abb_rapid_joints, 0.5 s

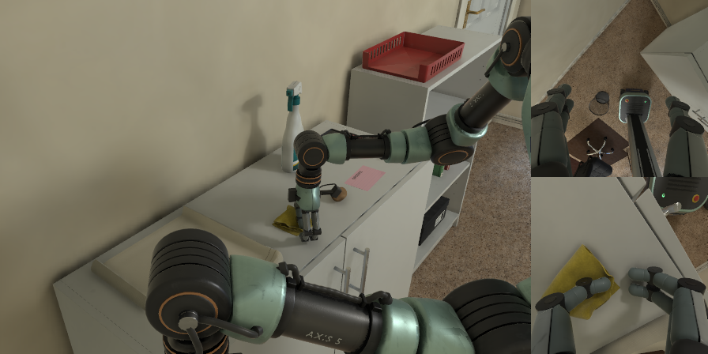R joints 1 33 92 35 -91 -96, 431 -420 6, 3 2 -100, -12 99 2, 22, tips 0 -20 129, 12 19 131, -12 19 131. L joints 57 0 58 0 -116 90, 657 237 247, 0 0 -100, 0 -100 0, 126, tips 0 75 145, 12 -74 147, -12 -74 147. Torso joints 871. Camera 624 555 778, -8 -85 -52, -99 10 0
T_ROB_R: MoveAbsJ [1.0,33.3,91.8,34.6,-90.7,-96.0], vmax, fine, tool0;
T_ROB_R: g_MoveTo 21.5;
T_ROB_R: Set_thumb [0.0,-19.9,129.3];
T_ROB_R: Set_index [11.5,18.6,130.8];
T_ROB_R: Set_middle [-11.5,18.9,130.8];
T_ROB_L: MoveAbsJ [57.3,0.0,58.4,-0.1,-115.7,89.9], vmax, fine, tool0;
T_ROB_L: g_MoveTo 126.1;
T_ROB_L: Set_thumb [0.0,75.2,145.4];
T_ROB_L: Set_index [11.5,-74.1,146.5];
T_ROB_L: Set_middle [-11.5,-74.1,146.5];
Set_torso [871.2];

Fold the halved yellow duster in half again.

T_ROB_R: MoveAbsJ [1.4,32.7,93.4,35.8,-92.3,-93.2], vmax, fine, tool0;
T_ROB_R: g_MoveTo 21.6;
T_ROB_R: Set_thumb [0.0,-19.8,129.3];
T_ROB_R: Set_index [11.5,19.5,130.7];
T_ROB_R: Set_middle [-11.5,19.8,130.9];
